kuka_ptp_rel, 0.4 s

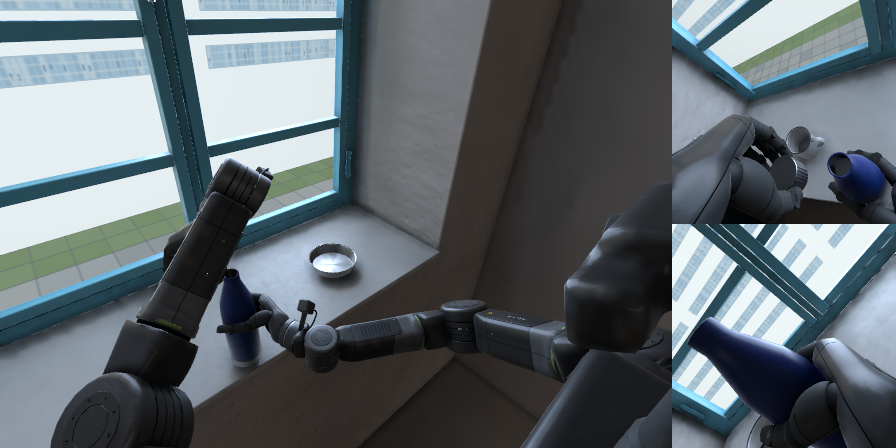R joints 53 18 -74 84 143 41 2, 622 59 151, 54 84 -1, 84 -54 0, 49, tips 14 8 125, 20 75 124, 4 69 125, -13 75 122, -29 98 105. L joints 90 12 -60 73 41 -112 72, 588 91 302, -1 0 -100, -86 -51 1, 32, tips 15 -23 124, 21 -69 126, 4 -70 125, -12 -63 122, -28 -65 109. Torso joints 373. Camera 62 248 726, 63 -56 -53, -65 -76 2

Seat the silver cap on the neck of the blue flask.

R: PTP_REL {A1 -1.51, A2 -1.86, A3 -0.36, A4 -0.88, A5 -2.00, A6 1.91, A7 0.43}
R: GRIP(34.7)
R: SET_thumb({thumb_x 0.9, thumb_y 0.2, thumb_z 0.0})
R: SET_little({little_x 0.6, little_y -5.4, little_z 1.4})
L: PTP_REL {A1 3.97, A2 -8.10, A3 -6.90, A4 -12.57, A5 2.40, A6 0.09, A7 10.71}
L: GRIP(17.1)
